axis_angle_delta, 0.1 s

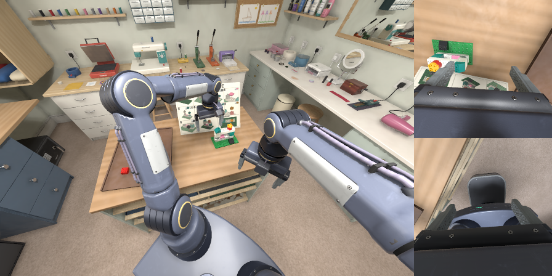R 307 29 263, 0 0 -100, 0 -100 0, 110. L 462 324 205, 0 0 -100, -80 61 0, 110. Base. Camera 36 46 691, 54 37 -75, 57 -82 0

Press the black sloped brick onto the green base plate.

right position: 0.0 0.0 0.0
left position: -2.2 1.4 0.5; rotation: 0.38 0.92 0.03 0.4
base: 0.0 0.0 0.0
